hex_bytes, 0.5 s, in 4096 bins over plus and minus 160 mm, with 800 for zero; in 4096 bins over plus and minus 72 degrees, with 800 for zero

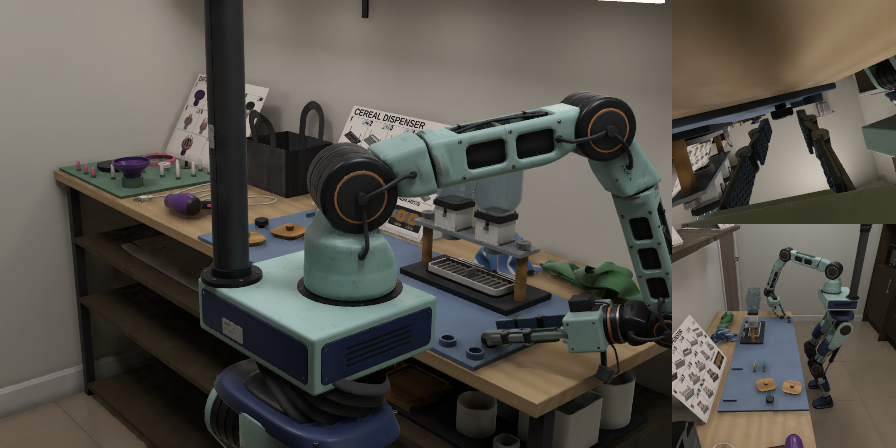R 298 625 1357, -83 29 47, -50 -1 -87, 43. Base. Camera 669, 0 30 95, 100 -1 0

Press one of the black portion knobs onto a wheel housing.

85380D8CB7FE7FF7F9AFC800800800
